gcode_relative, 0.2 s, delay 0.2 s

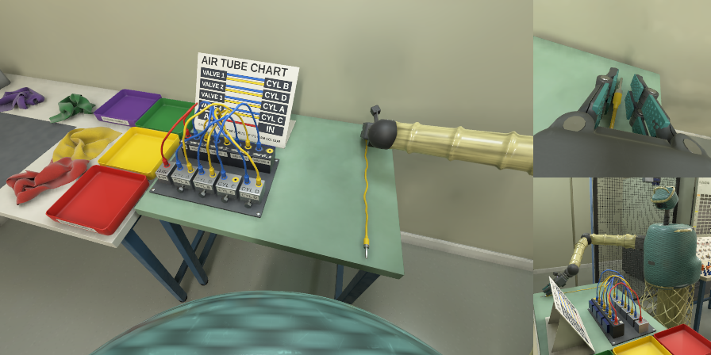R 872 -373 864, 80 -20 -57, -24 -97 0, 24. Camera 128 0 1447, 65 1 -76, 2 -100 0

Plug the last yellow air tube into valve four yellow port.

G91 G1 X0.1 Y-0.4 Z-3.9
